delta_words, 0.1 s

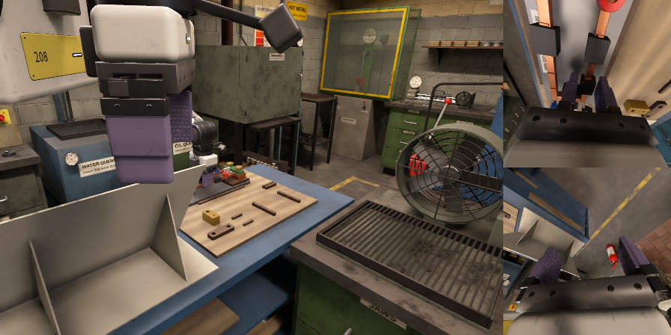R -77 81 255, 0 100 0, 5 0 -100, 94. L -155 440 976, 0 100 0, 70 0 -72, 30. Base. Camera 510, 1 37 93, 100 -3 0

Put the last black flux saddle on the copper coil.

R right 0 L right 1 up 13 tipaway 0 B500500500
